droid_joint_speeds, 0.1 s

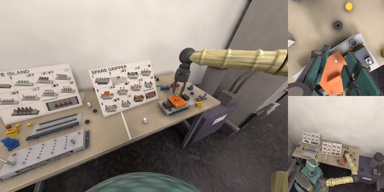R joints 125 50 63 110 -69 -83 -100, 686 -231 110, 0 1 -100, -44 -90 0, 35. Torso joints 502. Base. Camera 136 0 502, 78 1 -63, 1 -100 0

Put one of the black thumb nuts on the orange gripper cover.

[-0.24, -0.07, 0.14, -0.31, -0.10, -0.05, -1.83, 0.69, 0.006, 0.000, 0.000, 0.00]
